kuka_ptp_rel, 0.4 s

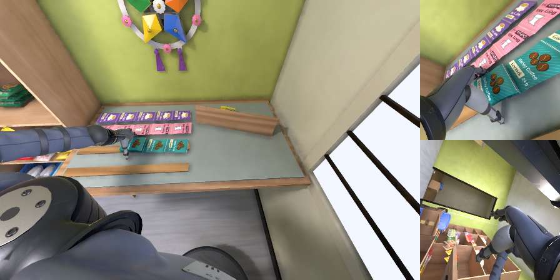R joints -1 14 -87 86 128 -44 155, -10 204 -26, 7 100 -1, -94 7 33, 96, tips 15 -12 123, 21 106 124, 4 106 125, -13 107 122, -28 104 102. L joints 82 102 -117 105 40 -30 65, 377 583 22, 1 0 -100, -89 -46 -1, 96, tips 15 16 122, 21 -112 121, 4 -115 120, -13 -110 119, -28 -108 100. Torso joints 735. Base. Head 26 49. Camera 121 35 604, 60 29 -75, 44 -90 0

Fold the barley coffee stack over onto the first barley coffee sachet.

L: PTP_REL {A1 -0.99, A2 -0.80, A3 1.21, A4 -1.76, A5 3.19, A6 1.90, A7 -4.27}
L: GRIP(87.0)
L: SET_thumb({thumb_x -0.7, thumb_y -13.3, thumb_z 2.2})
L: SET_index({index_x -0.2, index_y 4.0, index_z 0.8})
L: SET_middle({middle_x 0.1, middle_y 15.8, middle_z 4.2})
L: SET_ring({ring_x 0.1, ring_y 14.4, ring_z 2.4})
L: SET_little({little_x -0.1, little_y 11.1, little_z 6.9})
